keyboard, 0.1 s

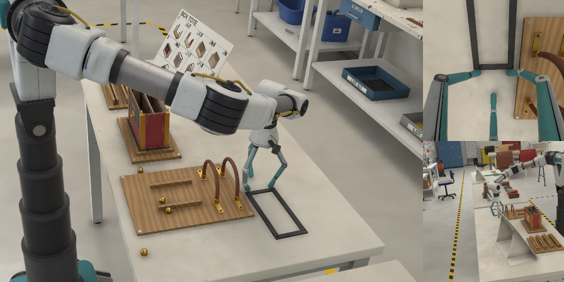R 205 906 1242, 0 100 0, -98 -1 20, 68, tips 0 -40 199, 34 21 199, -36 21 199. Base. Camera 909, 4 53 85, 100 -8 0

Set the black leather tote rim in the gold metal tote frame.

> d2 s5 thumb 0 0 1
